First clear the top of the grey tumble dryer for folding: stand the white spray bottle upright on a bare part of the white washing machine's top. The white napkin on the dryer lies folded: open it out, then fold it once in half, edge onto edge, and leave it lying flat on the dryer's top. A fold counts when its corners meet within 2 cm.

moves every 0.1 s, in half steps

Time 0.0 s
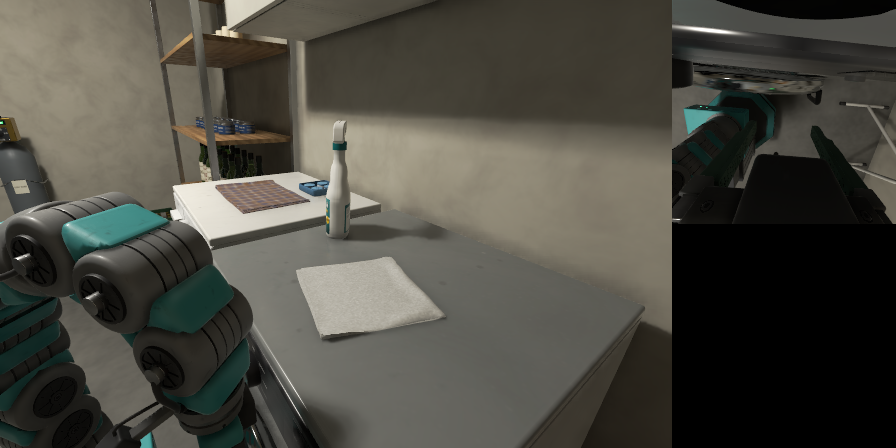C522 R470611308500600500556500417080e413542326

hold
R500496500
R500484500e500484500
R500470500e500468500
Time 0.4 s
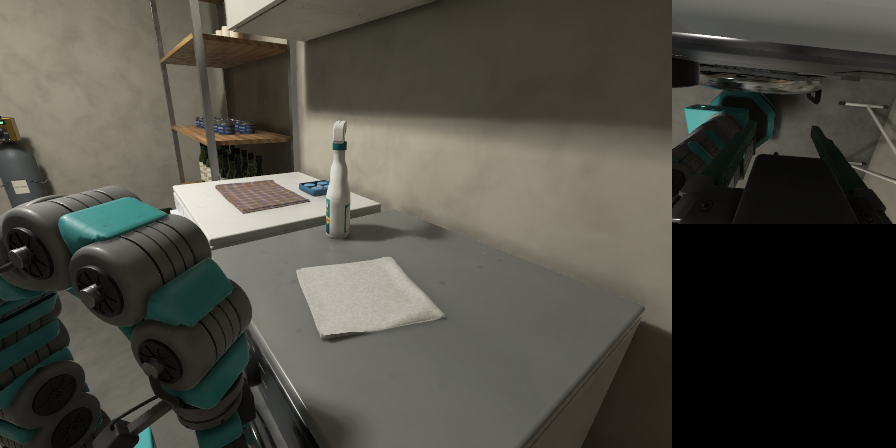C522 R470609308500600500556500417080e413540326

R502458500e500458500
R500448500e502456500
R500450500e500458500
R500458500e500460500
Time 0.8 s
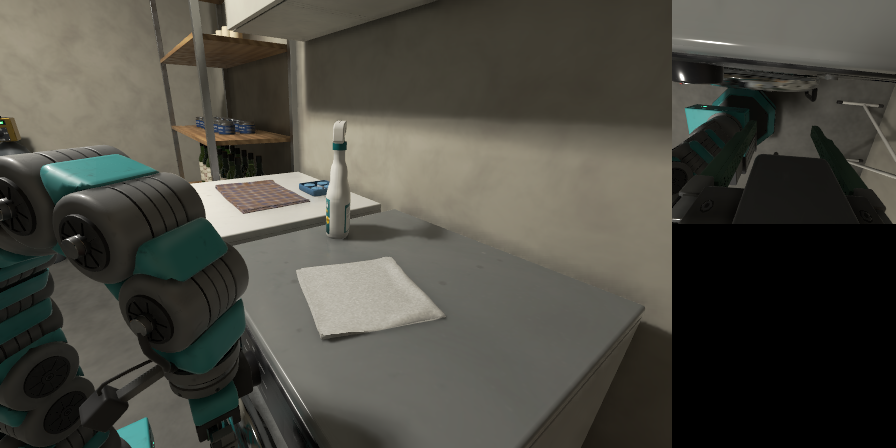C522 R470598308500600500556500417080e413531326

R500460500e500460500
R500460500e500460500
R500460500e500460500
R500460500e500460500
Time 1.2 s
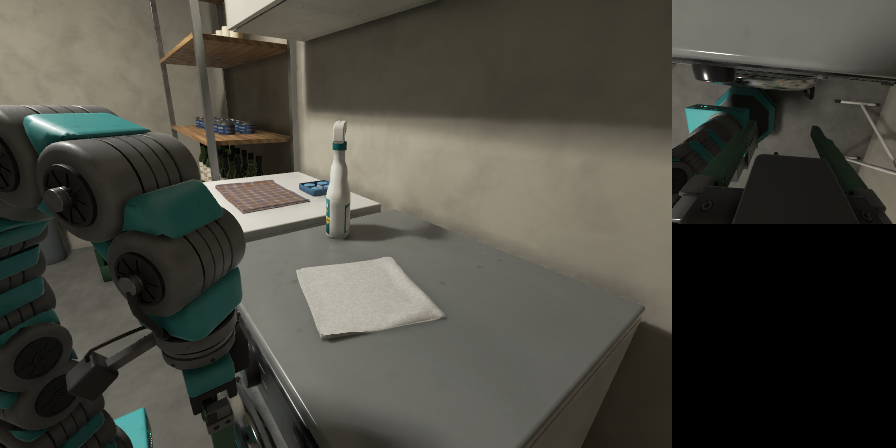C522 R470590308500600500556500417080e413522326

R500460500e500460500
R500462500e500460500
R500470500e500462500
R500482500e500474500
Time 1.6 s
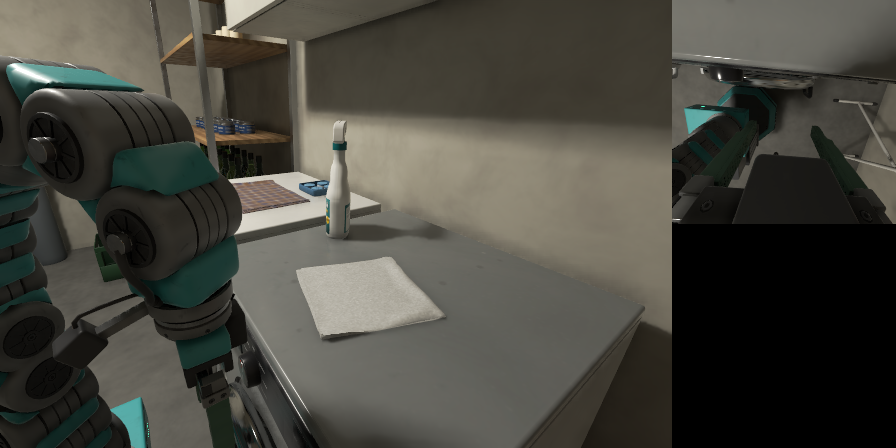C522 R470582308500600500556500417080e413514326

hold
hold
hold
hold
